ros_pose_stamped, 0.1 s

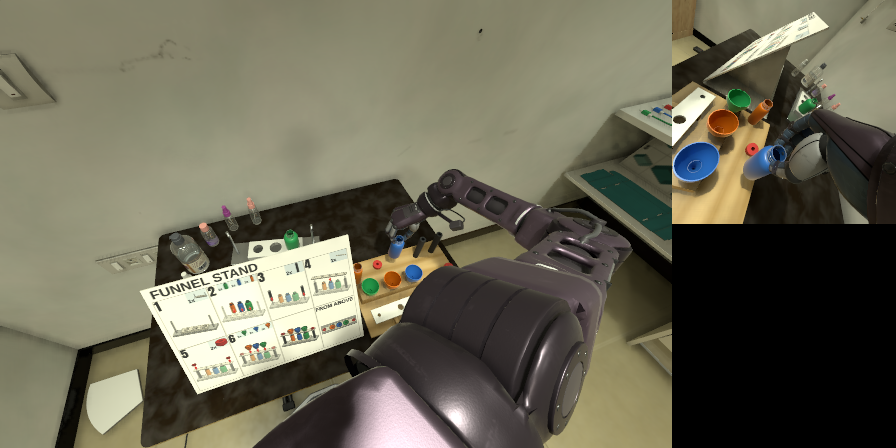R 293 -461 143, 0 1 -100, 62 78 1, 14, tips 12 26 105, 21 54 105, 5 51 105, -8 34 50, -17 33 45. Base. Head -42 52. Camera 104 -55 743, 45 -41 -79, -68 -74 0
pose: {position: {x: 0.2930, y: -0.4608, z: 0.1428}, orientation: {x: -0.330, y: -0.944, z: -0.004, w: 0.000}}
gripper: {position: 0.0143}
thumb: {thumb_x: 0.0125, thumb_y: 0.0255, thumb_z: 0.1046}
index: {index_x: 0.0206, index_y: 0.0539, index_z: 0.1054}
middle: {middle_x: 0.0049, middle_y: 0.0509, middle_z: 0.1046}
ring: {ring_x: -0.0078, ring_y: 0.0336, ring_z: 0.0495}
little: {little_x: -0.0175, little_y: 0.0328, little_z: 0.0448}
base: {forward: 0.0000, left: 0.0000, turn_left: 0.000}
head: {pan: -0.741, tilt: 0.914}

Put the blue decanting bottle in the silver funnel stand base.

pose: {position: {x: 0.3255, y: -0.4275, z: 0.1754}, orientation: {x: -0.338, y: -0.941, z: -0.020, w: -0.007}}
gripper: {position: 0.0003}
thumb: {thumb_x: 0.0131, thumb_y: 0.0357, thumb_z: 0.1016}
index: {index_x: 0.0194, index_y: 0.0473, index_z: 0.1034}
middle: {middle_x: 0.0049, middle_y: 0.0473, middle_z: 0.1031}
ring: {ring_x: -0.0078, ring_y: 0.0336, ring_z: 0.0485}
little: {little_x: -0.0174, little_y: 0.0327, little_z: 0.0438}
base: {forward: -0.0001, left: 0.0000, turn_left: 0.000}
head: {pan: -0.740, tilt: 0.914}
